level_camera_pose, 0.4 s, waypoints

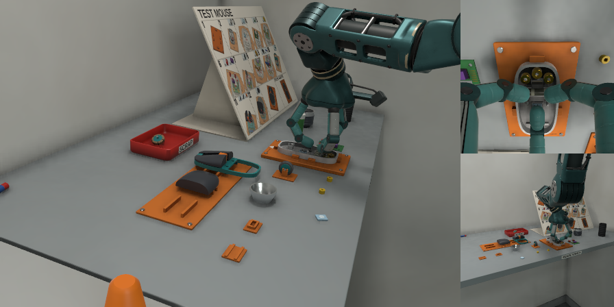R 199 282 754, -1 100 0, -79 -1 -61, 20, tips 0 -19 137, 16 9 136, -16 9 137. Base. Camera 307, 3 38 93, 100 -8 0
R550571438499600500421499439020t500500500i500500500m500500500 B500500500

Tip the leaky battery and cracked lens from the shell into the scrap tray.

R550571438499600500421499439024t500499500i502501500m498501500
